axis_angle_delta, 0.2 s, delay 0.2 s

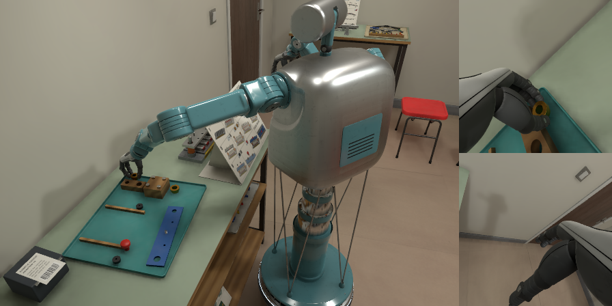R 515 -181 242, 0 0 -100, 100 0 0, 96, tips 15 -12 123, 21 106 124, 4 106 125. L 401 638 38, 0 0 -100, -78 -63 0, 24, tips 15 -25 124, 24 -64 126, 6 -66 125. Base. Camera -771 836 898, 72 -40 -57, -50 -86 -3

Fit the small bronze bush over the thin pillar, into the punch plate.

right position: 0.0 0.0 0.0
left position: -0.1 -0.1 2.5; gripper: 1.0; thumb: 0.1 -1.2 -0.3; index: -0.1 0.7 -0.2; middle: 0.0 0.6 -0.2
base: 0.0 0.0 0.0
